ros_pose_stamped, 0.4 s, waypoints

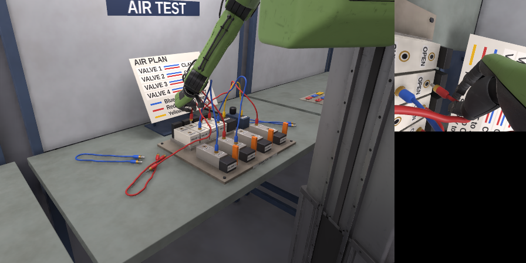R 120 -686 1005, -53 -63 -57, 85 -45 -29, 0, tips 20 38 125, 22 58 127, 6 33 91, -11 42 110. Base. Camera 321 382 1361, -19 -90 -39, -98 21 0
pose: {position: {x: 0.1198, y: -0.6858, z: 1.0047}, orientation: {x: 0.723, y: 0.513, z: -0.447, w: 0.116}}
gripper: {position: 0.0000}
thumb: {thumb_x: 0.0205, thumb_y: 0.0375, thumb_z: 0.1249}
index: {index_x: 0.0216, index_y: 0.0576, index_z: 0.1267}
middle: {middle_x: 0.0056, middle_y: 0.0332, middle_z: 0.0912}
ring: {ring_x: -0.0109, ring_y: 0.0417, ring_z: 0.1102}
base: {forward: 0.0000, left: 0.0000, turn_left: 0.000}

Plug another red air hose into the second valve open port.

pose: {position: {x: 0.1221, y: -0.6871, z: 1.0018}, orientation: {x: 0.699, y: 0.543, z: -0.453, w: 0.109}}
thumb: {thumb_x: 0.0198, thumb_y: 0.0403, thumb_z: 0.1242}
index: {index_x: 0.0214, index_y: 0.0544, index_z: 0.1258}
middle: {middle_x: 0.0056, middle_y: 0.0332, middle_z: 0.0913}
ring: {ring_x: -0.0109, ring_y: 0.0411, ring_z: 0.1100}
